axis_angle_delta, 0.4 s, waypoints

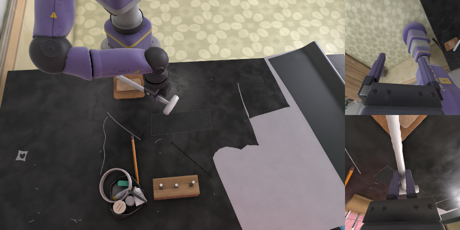R 308 -185 56, 0 0 -100, -15 99 0, 12. L 320 259 410, 0 0 -100, 0 -100 0, 68. Camera 548 -450 728, -22 34 -92, 77 64 5

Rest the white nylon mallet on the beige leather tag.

right position: -6.8 -0.7 -0.5; rotation: -0.01 0.02 1.00 23.9; gripper: 0.7
left position: 0.0 0.0 0.0
